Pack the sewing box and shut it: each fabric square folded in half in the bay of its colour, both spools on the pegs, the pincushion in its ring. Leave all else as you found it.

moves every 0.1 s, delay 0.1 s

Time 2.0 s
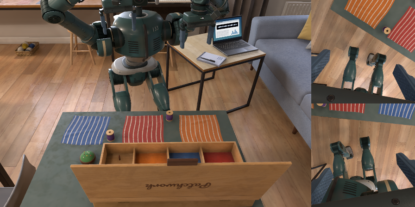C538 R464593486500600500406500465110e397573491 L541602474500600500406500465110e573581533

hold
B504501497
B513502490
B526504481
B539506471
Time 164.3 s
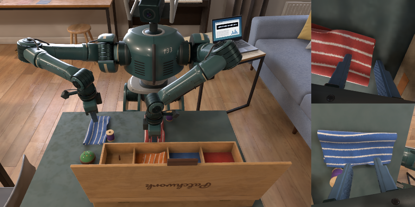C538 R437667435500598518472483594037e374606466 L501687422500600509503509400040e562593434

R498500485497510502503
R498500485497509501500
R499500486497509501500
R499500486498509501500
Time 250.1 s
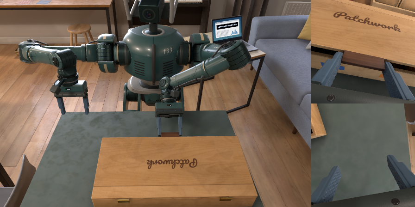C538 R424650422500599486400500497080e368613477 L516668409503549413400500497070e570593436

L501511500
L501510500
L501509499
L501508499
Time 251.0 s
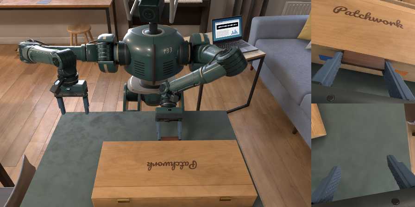C538 R424650422500599486400500497080e368613477 L516673409503550413400500497072e568598433

hold
hold
hold
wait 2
L500493503503500500504
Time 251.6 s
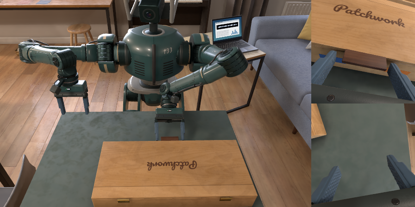C538 R424650422500599486400500497080e368613477 L516674409503550414400500497090e568599433

L500487506506500500500
L499483508508501501500
L500484508509500501500
L503485508511500500500
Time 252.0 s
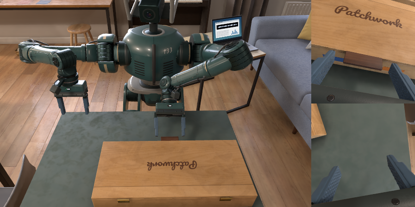C538 R424650422500599486400500497080e368613477 L516668412502558418400500497094e572594436

L505485508512500500500
L509484509514500500500
L512484509515500500500
L515484509516500500500
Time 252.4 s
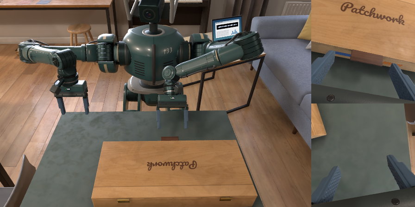C538 R424650422500599486400500497080e368613477 L519662416502572431400500497094e582588442

L518485510517500501500
L520486511517500501500
L521487511516500500500
L522488510514500500500e525501521
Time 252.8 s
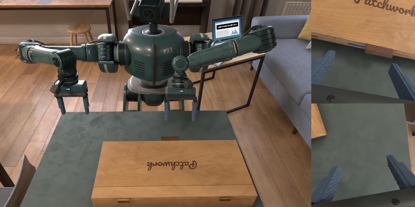C538 R424650422500599486400500497080e368613477 L527655420501586450400500497094e596586452

L523489509514500500500
L522491509512500500500
L520493508511500500500
L518494507509499500500
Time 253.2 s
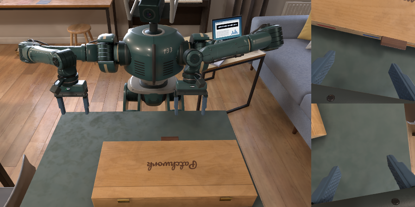C538 R424650422500599486400500497080e368613477 L536651424501594467400500497094e607588460

L517495505508499500500
L511497503505500500500
hold
hold
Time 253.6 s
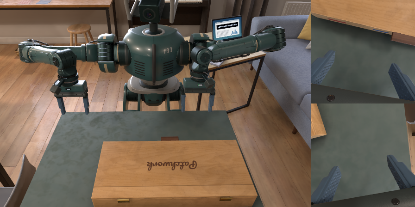C538 R424650422500599486400500497080e368613477 L542649426500597476400499497094e612591465

hold
L500500500
hold
hold
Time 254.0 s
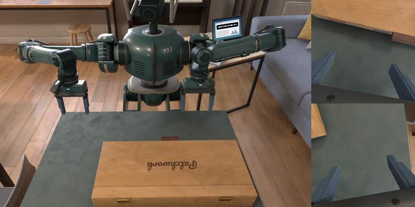C538 R424650422500599486400500497080e368613477 L542649426500597476400499497094e612591465

hold
hold
hold
hold
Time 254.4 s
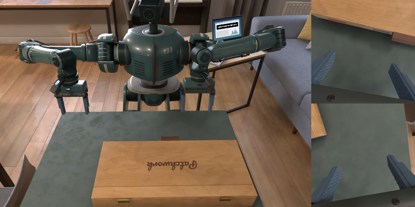C538 R424650422500599486400500497080e368613477 L542649426500597476400500497094e612591464

done
